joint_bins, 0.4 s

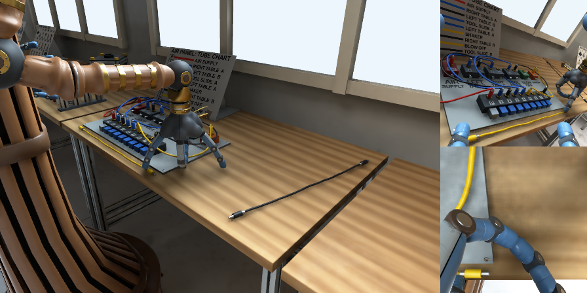R joints -7 -31 13 113 7 -83 129, 292 -316 24, 0 0 -100, -69 -72 0, 0, tips 0 -7 162, 121 0 175, 0 7 162, -121 0 175. L joints 13 -56 33 98 126 -90 34, 121 297 244, 84 -55 2, -19 -26 95, 195, tips 0 110 179, 110 0 179, 0 -109 179, -109 0 179. Torso joints 622. Camera -220 -1006 505, 63 64 -44, 72 -70 0

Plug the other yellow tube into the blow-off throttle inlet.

129 130 137 126 132 127 119 0 128 128 128 128 128 128 128 128 128 128 128 128 128 128 128 128 128 128 128 255 128 128 128 128 128 128 128 128 128 128 128 128 128
